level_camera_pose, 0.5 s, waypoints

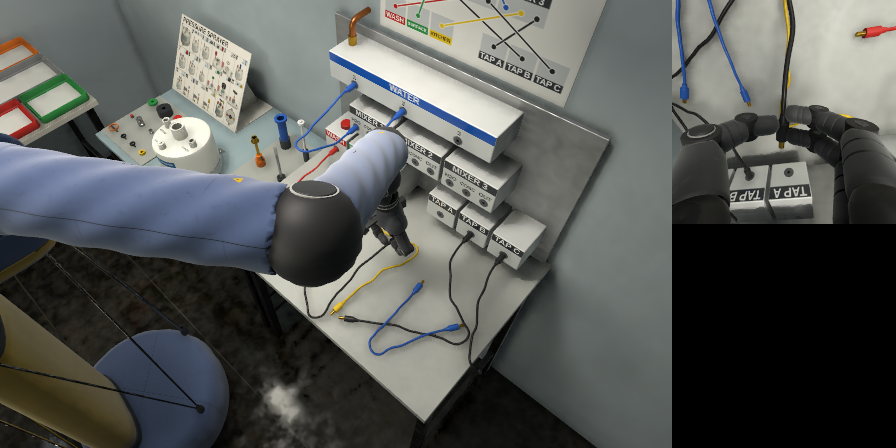R 80 1022 703, 11 99 7, -54 0 84, 7, tips 0 -17 158, 15 10 160, -15 14 160. Base. Camera 1961, -5 80 60, 100 6 0
R520755426511599507446500584007t500500500i500500500m500500500 B500500500

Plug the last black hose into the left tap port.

R541769441511599511430500571000t500508495i500493496m500494496
